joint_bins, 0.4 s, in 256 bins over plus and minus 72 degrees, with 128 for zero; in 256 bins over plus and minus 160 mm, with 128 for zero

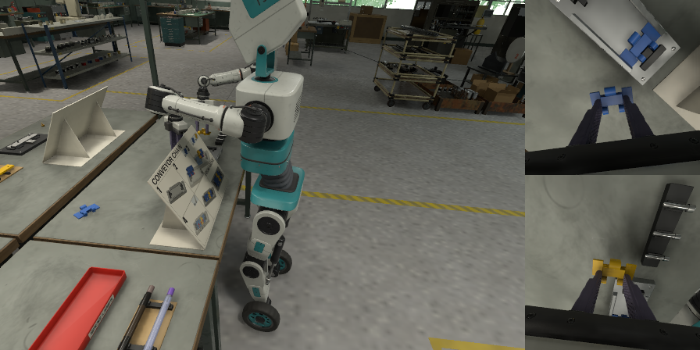R joints 87 59 -96 92 -73 74 -70, 472 -263 84, -6 34 -94, -99 -16 0, 42. L joints 99 5 -111 80 99 -76 -48, 479 5 79, 5 8 -100, -86 51 0, 42. Torso joints 406. Base. Camera -179 1039 736, 19 -82 -55, -97 -25 5

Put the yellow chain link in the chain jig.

128 128 128 128 128 128 128 59 129 113 130 135 133 127 198 59 128 128 128 128
